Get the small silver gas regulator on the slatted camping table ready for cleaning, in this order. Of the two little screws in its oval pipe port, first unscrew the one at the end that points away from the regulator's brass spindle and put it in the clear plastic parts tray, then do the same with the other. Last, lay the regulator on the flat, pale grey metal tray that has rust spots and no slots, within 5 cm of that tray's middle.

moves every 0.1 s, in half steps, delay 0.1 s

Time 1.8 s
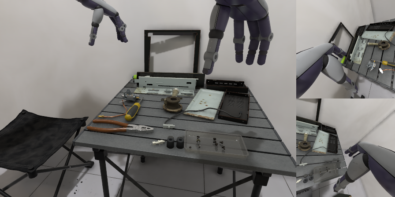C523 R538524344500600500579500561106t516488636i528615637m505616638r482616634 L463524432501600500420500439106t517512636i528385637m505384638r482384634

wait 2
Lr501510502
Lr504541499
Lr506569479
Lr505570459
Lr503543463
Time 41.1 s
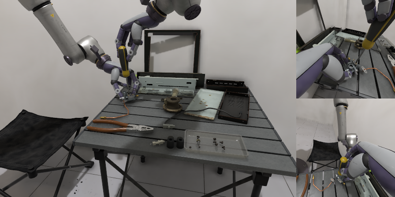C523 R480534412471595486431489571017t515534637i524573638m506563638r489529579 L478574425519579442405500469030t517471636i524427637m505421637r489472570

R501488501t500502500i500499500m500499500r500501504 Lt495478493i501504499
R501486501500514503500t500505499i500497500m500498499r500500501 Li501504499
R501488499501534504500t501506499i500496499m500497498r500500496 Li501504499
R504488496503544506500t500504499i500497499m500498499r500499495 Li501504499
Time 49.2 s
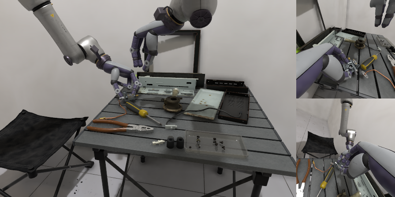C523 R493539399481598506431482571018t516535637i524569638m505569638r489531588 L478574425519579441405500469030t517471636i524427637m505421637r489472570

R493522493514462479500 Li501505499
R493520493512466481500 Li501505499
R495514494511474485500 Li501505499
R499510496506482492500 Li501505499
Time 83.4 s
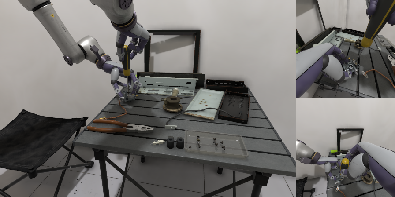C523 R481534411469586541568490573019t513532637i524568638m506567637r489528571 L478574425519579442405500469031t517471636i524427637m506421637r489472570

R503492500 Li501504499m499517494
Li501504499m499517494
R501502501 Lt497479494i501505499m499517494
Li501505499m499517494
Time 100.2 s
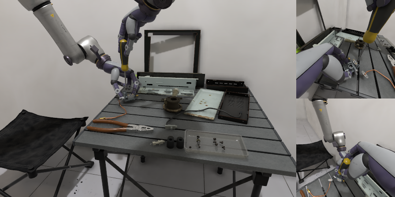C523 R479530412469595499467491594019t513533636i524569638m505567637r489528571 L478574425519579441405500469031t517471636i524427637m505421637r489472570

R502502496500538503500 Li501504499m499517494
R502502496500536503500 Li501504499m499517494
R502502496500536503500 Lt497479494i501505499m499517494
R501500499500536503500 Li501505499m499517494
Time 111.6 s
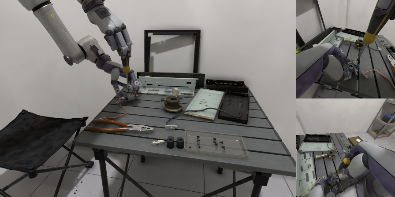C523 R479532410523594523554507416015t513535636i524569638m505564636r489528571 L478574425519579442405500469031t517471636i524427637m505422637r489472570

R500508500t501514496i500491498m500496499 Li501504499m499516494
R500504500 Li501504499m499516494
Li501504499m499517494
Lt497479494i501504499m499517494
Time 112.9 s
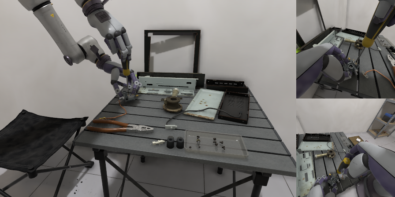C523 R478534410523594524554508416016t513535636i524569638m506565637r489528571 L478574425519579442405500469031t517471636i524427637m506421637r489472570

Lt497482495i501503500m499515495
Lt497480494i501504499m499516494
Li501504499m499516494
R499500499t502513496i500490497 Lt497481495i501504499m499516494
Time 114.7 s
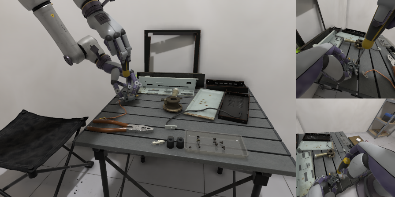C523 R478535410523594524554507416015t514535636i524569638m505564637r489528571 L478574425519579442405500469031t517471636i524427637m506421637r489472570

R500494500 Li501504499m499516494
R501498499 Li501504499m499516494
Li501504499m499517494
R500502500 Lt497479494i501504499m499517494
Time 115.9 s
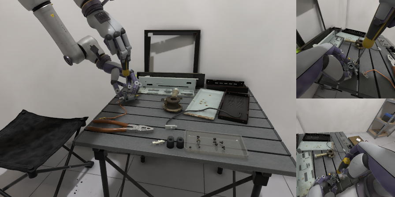C523 R478535410523594524555508416015t514535636i524569638m506564637r489528571 L478574425519579442405500469031t517471636i524427637m505421637r489472570

R500508500 Li501504499m499517494
Lt496479494i501504499m499517494
Li501505499m499517494
Li501505499m499517494
Li501505499m499517494
R501506499500494500500 Li501504499m499517494
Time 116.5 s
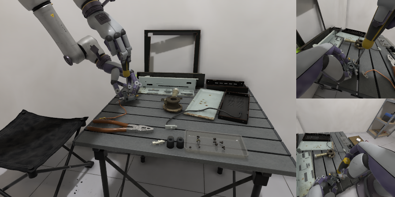C523 R478536410524594524554507416015t514535636i524569638m506564637r489528571 L478574425519579442405500469031t517471636i524427637m505421637r489472570

R501506499499480499500t500513496 Li501504499m499517494
R503504500499462496500 Li501504499m499517494
R504504499500444494500 Lt496480494i501504499m499517494
R503506497499430493500 Li501504499m499517494
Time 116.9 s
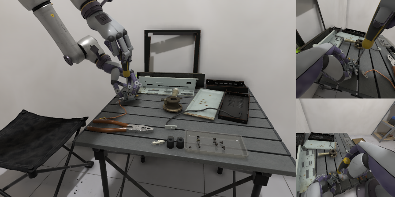C523 R479536410521594527566506426015t514535636i524569638m506564636r489528571 L478574425519579442405500469031t517471636i524427637m505421637r489472570

R503504497498422491500 Li501504499m499517494
R503504500498424491500 Li501504499m499517494
R504504502497434494500 Lt496479494i501504499m499517494
R501504499499454496500 Li501504499m499517494
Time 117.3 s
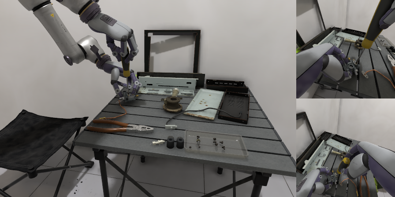C523 R480536410510593535596501471015t514535636i524569638m505564636r489528571 L478574425519579442405500469031t517471636i524427637m505421637r489472570

R499506499499478499500 Li501504499m499517494
R500504500 Li501504499m499517494
Li501504499m499517494
Li501504499m499517494
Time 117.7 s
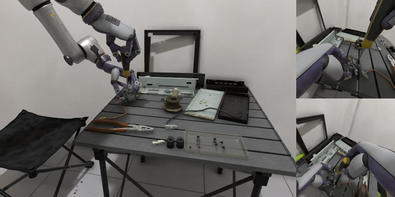C523 R480536410504593535600499492015t514535636i524569638m505564636r489528571 L478574425519579442405500469031t517471636i524427637m506421637r489472570

R500506500500494500500 Li501504499m499517494
R500506500500480497500 Li501504499m499517494
R501504501499462496500 Li501504499m499517494
R503504503497444494500 Li501504499m499517494
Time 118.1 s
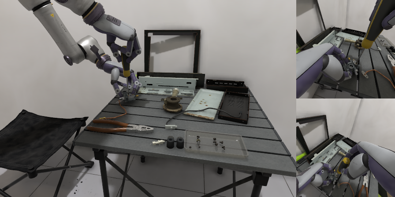C523 R480536410503593536600498498015t514535636i524569638m506564636r489528571 L478574425519579442405500469031t517471636i524427637m505421637r489472570

R504504502499430493500i500490496m500498499 Li501504499m499517494
R504504502499422493500 Li501504499m499517494
R504504502499422493500 Li501504499m499517494
R500504503499434493500 Li501504499m499517494
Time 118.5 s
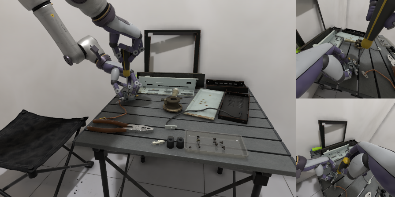C523 R481536410490594533588493546015t514535636i524569638m505564636r489528571 L478574425519579442405500469031t517471636i524427637m506421637r489472570

R500504503499456496500 Li501504499m499517494
R500504503499480499500 Li501504499m499517494
Li501504499m499517494
Li501504499m499517494
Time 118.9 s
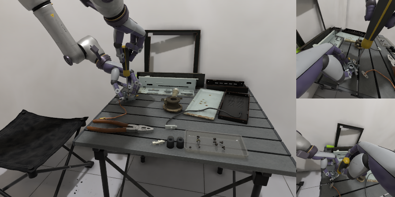C523 R481536411484595527568491573015t514535636i524569638m505564636r489528571 L478574425519579442405500469031t517471636i524427637m505421637r489472570

Li501505500m499517494
R499502499500498500500 Li501505500m499517494
R499496499 Li501505499m499517494
R501490499501496501500 Lt495480494i501504499m499516494
R507486499501492501500 Lt495482495i501503499m499515495
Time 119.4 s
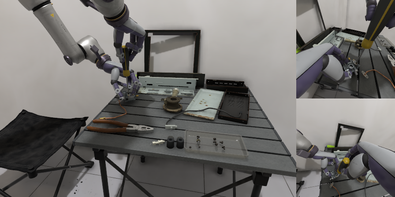C523 R480535411483595527567491574015t513535636i524569638m506564636r489528571 L478574425519579442405500469030t517471636i524427637m505421637r489472570

R510486496501486499500 Lt495483495i501503499m499515495
R510488496500476497500 Li501503499
R514494495499470499500 Li501503499
R520498490501464499500 Lt496482495i501503499m499516494
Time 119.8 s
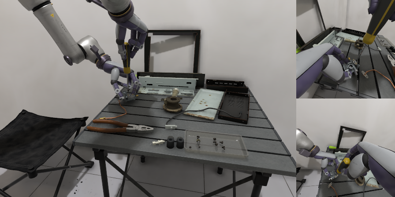C523 R482533410481595525558490581015t513535636i524569638m506564636r489528571 L478574425519579441405500469031t517471636i524427637m506421637r489472570

R520500490500460497500 Lt496481494i501504499m499516494
R519502491500462497500 Lt496480494i501504499m499517494
R517500495500464497500 Lt496479494i501505499m499517494
R516500494500464497500 Li501505499m499517494
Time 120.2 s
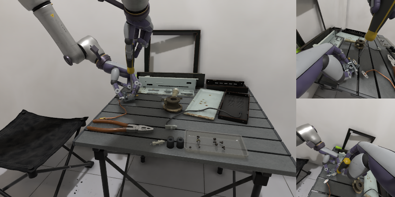C523 R486532408477595519533490594015t513535636i524569638m506564636r489528571 L478574425519579442405500469031t517471636i524427637m506421637r489472570

R516498496500466497500 Li501505499m499517494
R516500494501470499500 Li501505499m499517494
R514500495501472499500 Li501505499m499517494
R512500495501474499500 Li501505499m499517494
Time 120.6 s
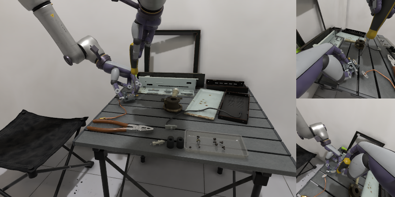C523 R489532406475596512507490599015t513535636i524569638m506564636r489528571 L478574425519579442405500469031t517471636i524427637m506421637r489472570

R509500498500476497500 Li501505499m499517494
R510502496501478499500 Li501505499m499517494
R510502496501476499500 Li501504499m499517494
R507504493504476496500 Li501504499m499517494
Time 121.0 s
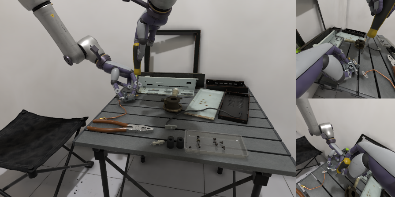C523 R491533405475597507489490599015t513535636i524569638m506564636r489528571 L478574425519579442405500469031t517471636i524427637m505421637r489472570

R502508493506476492500 Li501504499m499517494
R500512494509474489500 Lt497480494i501504499m499517494
R499516493512472486500t503513496 Li501504499m499517494
R499518490516472485500 Lt497479494i501504499m499517494
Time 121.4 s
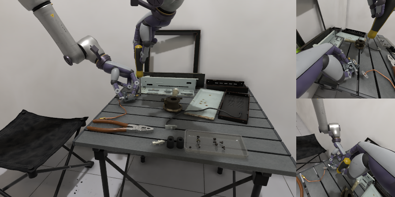C523 R492534404480598506469488594015t513535636i524569638m506564636r489528571 L478574425519579442405500469031t517471636i524427637m506421637r489472570

R499520490518472484500 Li501505499m499517493
R498520491516472482500 Li501505499m499517493
R497520494514472482500 Li501505499m499517493
R498520491515472484500 Li501505499m499517494
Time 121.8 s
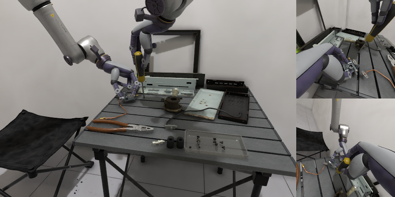C523 R492538402491598516448482584015t514535636i524569638m505564636r489528571 L478574425519579442405500469030t517471636i524427637m506421637r489472570

R498522489516470482500 Li501505499m499517494
R499522490516470482500 Li501505499m499517494
R499522490516472482500 Li501505499m499517494
R499520490516472482500 Li501505499m499517494
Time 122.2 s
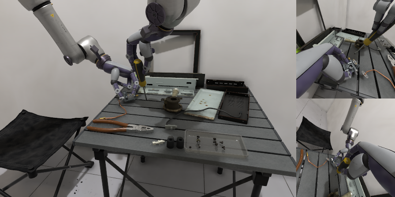C523 R492543401499597526429481567015t514535636i524569638m506564636r489528571 L478574425519579442405500469030t517471636i524427637m505421637r489472570

R498522489516472482500 Li501504499m499517494
R500520492515472484500 Li501504499m499517494
R500520492513474485500 Li501504499m499517494
R499522493510480488500 Li501504499m499517493
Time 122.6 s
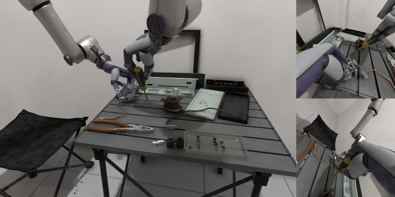C523 R492547399505592539414485548015t514535636i524569638m505564636r489528571 L478574425519579442405500469030t517471636i524427637m506421637r489472570

R496520496506488492500 Li501504499m499517493
R499514499 Li501505499m499517493
R500510500 Li501505500m499517494
R501506501500500500500 Li501505499m499517493
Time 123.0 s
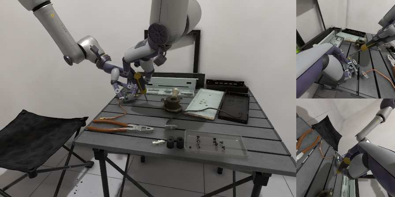C523 R492551398507590544408488539015t514535636i524569638m506564636r489528571 L478574425519579442405500469030t517471636i524427637m505421637r489472570

Li501505499m499517494
Lt497480494i501504499m499517494
Li501504499m499516494
R499502496503500500500t501511497i500491498m500498500 Lt497481495i501503499m499516494
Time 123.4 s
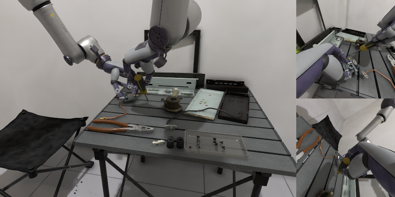C523 R492552398507589544408488538015t514535636i524569638m506564636r489528571 L478574425519579442405500469030t517471636i524427637m505421637r489472570

R498506491507500499500t501510497i500492498m500499500 Li501503499m499516494
R496512487513500496500t501509498i500492498 Li501503499m499516494
R497520479520498495500t501508498i500492498 Li501504499m499516494
R494526473524498494500m500499500 Lt497479494i501504499m499517494
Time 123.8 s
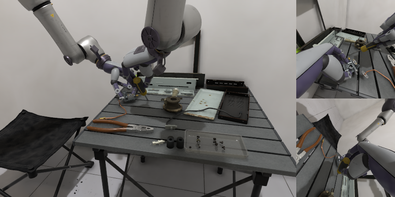C523 R491554397508586551408487537016t514535636i524570638m506564637r489528571 L478574425519579442405500469031t517471636i524427637m505421637r489472570

R493530474526500493500t501508498 Li501504499m499517494
R494532476524500494500t501507498 Li501505500m499517494
R494532478520500495500 Lt497478494i501505500m499517494
R495534480514500495500 Li501505499m499517494
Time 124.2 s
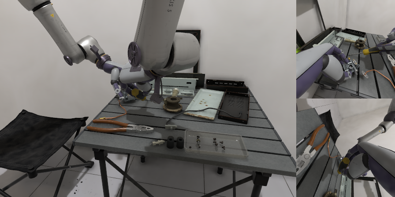C523 R490560392512574566407484534016t513534636i524569638m506564637r489528571 L478574425519579442405500469030t517471636i524427637m506421637r489472570

R495540483509500498500 Lt497480494i501504499m499517494
R496542484504500499500i500493498m499500500 Lt497482495i501503499m499515495
R496542487 Lt497484496i501502500m499515495
R498540489 Li501502499m499515495
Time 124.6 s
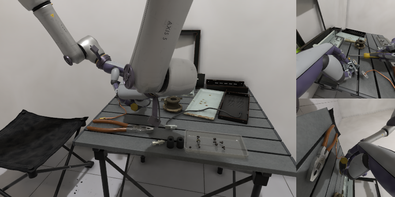C523 R489568388514569571407484534016t513534636i524569638m505565637r489528571 L478574425519579442405500469031t517471636i524427637m505421637r489472570

R499532493 Li501502499m499514495
R500520497 Lt496485496i501502499m499514495
R500510500 Lt497484496i501502500m499514495
Lt497482495i501503500m499516495
